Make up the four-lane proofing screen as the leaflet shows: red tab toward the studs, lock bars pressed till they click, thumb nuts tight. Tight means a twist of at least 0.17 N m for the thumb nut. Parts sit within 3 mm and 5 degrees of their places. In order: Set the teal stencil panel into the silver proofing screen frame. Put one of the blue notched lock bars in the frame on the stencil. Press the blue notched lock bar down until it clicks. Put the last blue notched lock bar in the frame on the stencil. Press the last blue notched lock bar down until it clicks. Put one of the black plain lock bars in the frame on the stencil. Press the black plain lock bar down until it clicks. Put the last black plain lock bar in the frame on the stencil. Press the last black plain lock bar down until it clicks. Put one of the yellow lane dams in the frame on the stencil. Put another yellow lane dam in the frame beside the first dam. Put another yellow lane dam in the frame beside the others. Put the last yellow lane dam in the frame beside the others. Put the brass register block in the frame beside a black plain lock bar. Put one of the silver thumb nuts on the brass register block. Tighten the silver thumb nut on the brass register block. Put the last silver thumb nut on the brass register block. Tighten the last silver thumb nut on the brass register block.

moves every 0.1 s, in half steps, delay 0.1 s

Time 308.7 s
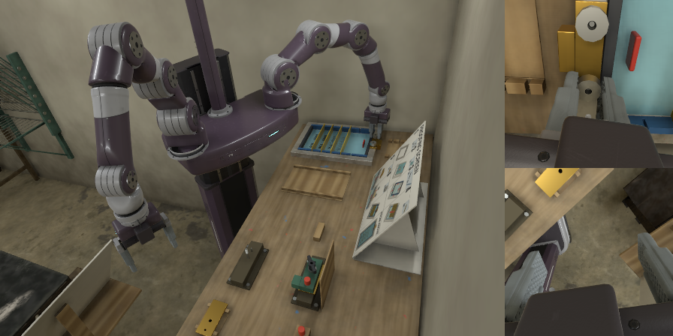C536 R418654385500600500419500442094e424543430 L603715576500600501415499553025e573597561

hold
hold
hold
L500498500500474500500
L500498500500426500500
L498498499500392500500
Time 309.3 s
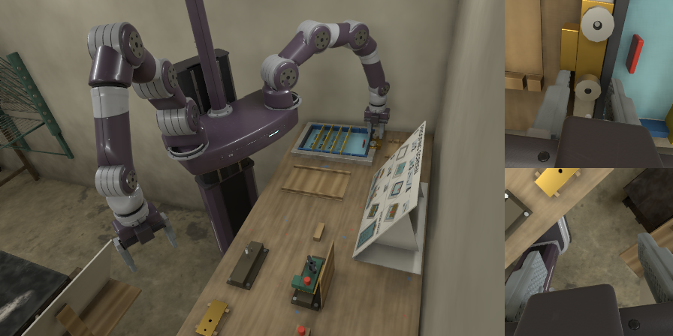C536 R418654385500600500419500442094e424543430 L603715576500600501408499539037e573597561

L498498499500382500500
L498498499502382501500
L497498501502382501500
L497498501502380501500
L498498499501380498500
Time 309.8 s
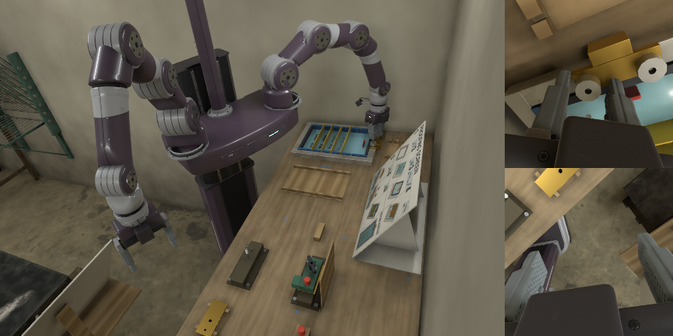C536 R418654385500600500419500442094e424543430 L603715576498600501424499435037e573597561

L498498499501382498500
L497498501500382500500
L500498500500382500500
L500498500500382500500
L499498502500382500500
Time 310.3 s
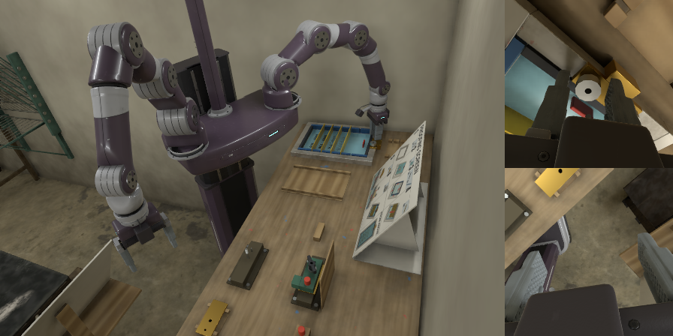C536 R418654385500600500419500442094e424543430 L603715576498600500526500403037e573597561

L497498501500382500500
L498498499500410500500
L498498499500458500500
L500498500500490500500
hold
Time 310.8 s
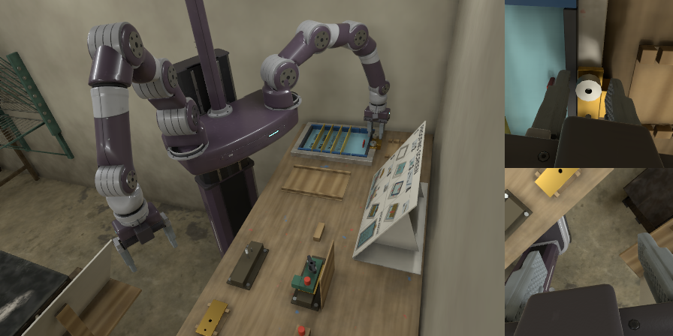C536 R418654385500600500419500442094e424543430 L603715576499600499585500447037e572597561

hold
L498500499500500500500
hold
L497498501
hold
L497498501500500500493
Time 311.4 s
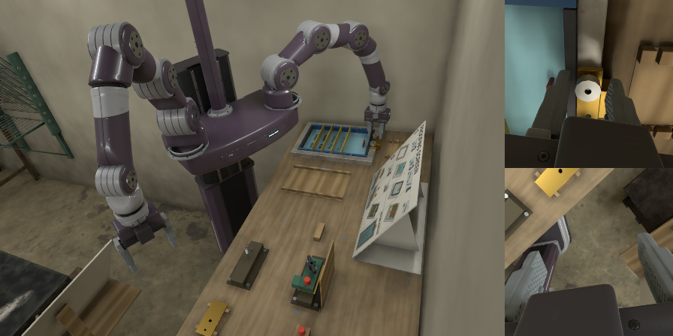C536 R418654385500600500419500442094e424543430 L603715576499600499585501447037e573598561

hold
L500498500500500500493
hold
L498498499501500498493
hold
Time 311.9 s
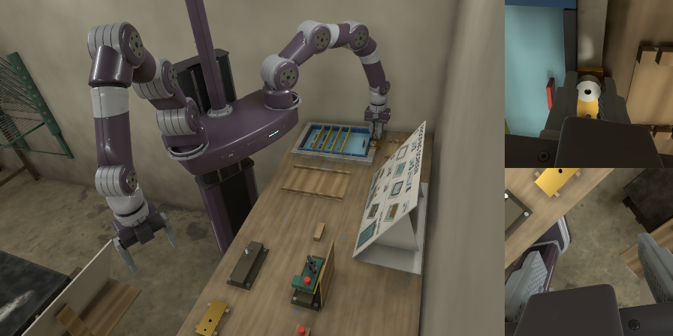C536 R418654385500600500419500442094e424543430 L603715576499600499585501447023e573598561

L498498499500500500500
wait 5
L498498499500518500500
L498498499500550500500
L497498501499572502500
L497498501499578502500
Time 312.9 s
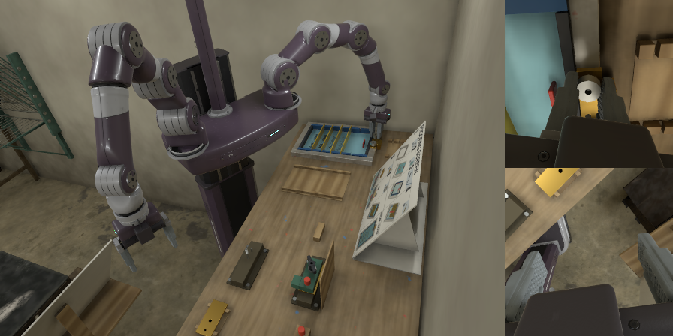C536 R418653386500600500419500442094e424543430 L603715576499600499575500433022e573597561

L497498501500578500500
L497498501498578499500
L497498501498578499500
L497498501500580500500
L498498499500580500500
